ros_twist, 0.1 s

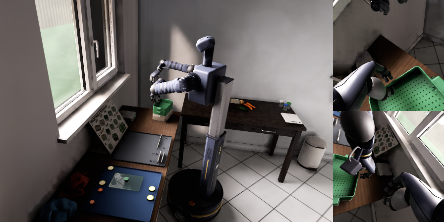R 681 -166 288, 0 0 -100, 22 98 0, 14, tips 15 32 125, 21 61 125, 4 61 126, -12 62 122, -28 63 109. L 574 -72 155, -27 -9 -96, -92 -26 29, 19, tips 15 -30 125, 24 -64 125, 6 -64 125, -9 -41 65, -21 -38 59. Base. Camera -734 1555 1119, 53 -72 -45, -79 -61 5

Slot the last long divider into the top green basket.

right_twist: {linear: {x: 0.000, y: 0.000, z: 0.000}, angular: {x: 0.00, y: 0.00, z: 0.00}}
right_gripper: {position: 0.013}
right_thumb: {thumb_x: 0.000, thumb_y: 0.000, thumb_z: 0.000}
right_index: {index_x: 0.000, index_y: 0.000, index_z: 0.000}
right_middle: {middle_x: 0.000, middle_y: 0.000, middle_z: 0.000}
right_ring: {ring_x: 0.000, ring_y: 0.000, ring_z: 0.000}
right_little: {little_x: 0.000, little_y: 0.000, little_z: 0.000}
left_twist: {linear: {x: -0.114, y: 0.107, z: 0.153}, angular: {x: 0.01, y: -0.14, z: 0.00}}
left_gripper: {position: 0.019}
left_thumb: {thumb_x: 0.000, thumb_y: 0.000, thumb_z: 0.000}
left_index: {index_x: 0.000, index_y: 0.000, index_z: 0.000}
left_middle: {middle_x: 0.000, middle_y: 0.000, middle_z: 0.000}
left_ring: {ring_x: 0.000, ring_y: 0.000, ring_z: 0.000}
left_little: {little_x: 0.000, little_y: 0.000, little_z: 0.000}
cmd_vel: {linear: {x: 0.000, y: 0.000}, angular: {z: 0.00}}
